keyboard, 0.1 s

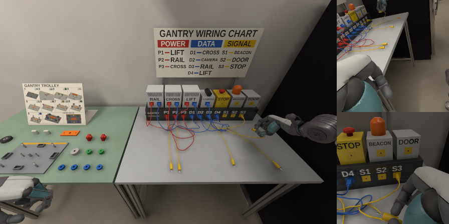R 493 486 466, -47 86 21, 42 1 91, 0, tips 25 42 134, 27 69 137, 8 56 79. L -409 459 97, 14 97 -22, -86 0 -51, 12, tips 24 -35 133, 26 -81 136, 9 -54 93. Base. Head 0 37. Camera 604, 0 60 80, 100 0 0

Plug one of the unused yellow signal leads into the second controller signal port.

R> a1 f2 w8 e5 x1
